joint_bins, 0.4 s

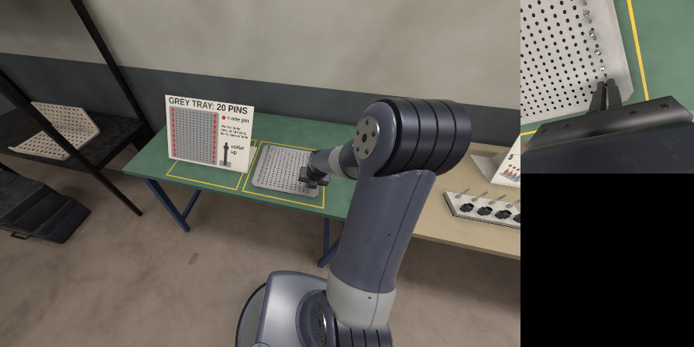R joints -12 35 100 -7 28 17, 517 81 38, 29 0 -96, 1 -100 0, 7. Torso joints 493. Base. Camera 16 173 665, 62 16 -76, 25 -97 0

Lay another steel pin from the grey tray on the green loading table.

128 120 125 130 139 125 12 128 128 128 128
